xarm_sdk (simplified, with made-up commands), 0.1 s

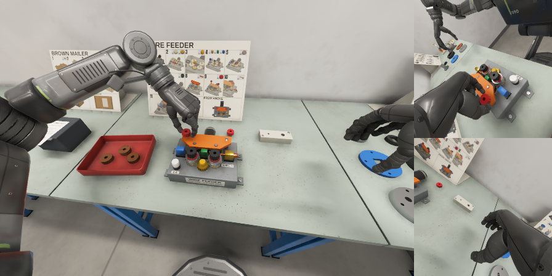R 405 -288 153, -1 7 -100, 100 5 0, 70, tips 15 4 125, 21 89 125, 4 89 126, -13 90 122, -28 91 109. L 470 125 103, 0 0 -100, 33 94 0, 16, tips 14 -26 125, 15 -69 125, 7 -45 63, -10 -43 56, -22 -42 51. Base. Head 8 35. Camera 169 12 394, 69 11 -71, 14 -99 -3
right.set_servo_cartesian([405.0, -287.7, 153.5, -179.9, -4.3, 93.0])
right.set_gripper_position(621)
right.move_thumb(15.3, 4.0, 124.7)
right.move_index(21.0, 89.1, 125.4)
right.move_middle(3.8, 89.1, 125.6)
right.move_ring(-12.7, 90.0, 122.0)
right.move_little(-27.7, 91.2, 108.5)
left.set_servo_cartesian([470.5, 124.5, 103.4, 179.9, -0.1, 160.7])
left.set_gripper_position(138)
left.move_thumb(14.1, -26.5, 124.8)
left.move_index(15.0, -69.5, 125.2)
left.move_middle(6.6, -44.7, 63.0)
left.move_ring(-9.9, -42.8, 55.6)
left.move_little(-21.9, -42.2, 50.9)
base.move(0.0, 0.0, 0.0)
head.move(8.0, 35.4)

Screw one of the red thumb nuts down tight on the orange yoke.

right.set_servo_cartesian([405.2, -288.1, 153.3, -179.9, -4.3, 93.0])
right.move_thumb(15.4, 3.9, 124.7)
right.move_index(21.0, 89.3, 125.4)
right.move_middle(3.9, 89.3, 125.6)
right.move_ring(-12.7, 90.2, 122.0)
right.move_little(-27.7, 91.3, 108.5)
left.set_servo_cartesian([470.5, 124.5, 103.3, 179.8, -0.2, 172.2])
left.set_gripper_position(243)
left.move_thumb(15.1, -16.5, 123.9)
left.move_index(15.0, -74.5, 125.2)
left.move_middle(6.6, -44.7, 69.0)
left.move_ring(-9.9, -40.8, 61.5)
left.move_little(-20.9, -40.2, 55.9)
